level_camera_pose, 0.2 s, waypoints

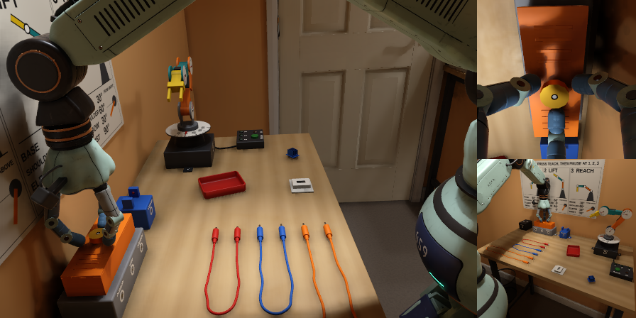R -237 328 454, 0 100 0, -85 0 53, 34, tips 0 -25 147, 22 13 147, -22 13 147. Base. Camera 433, -3 43 90, 100 6 0
R441582364500600500415500553034t500500500i500500500m500500500 B500500500

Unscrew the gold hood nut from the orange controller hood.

R441582364500600500415500553026t500505500i496497500m504498500
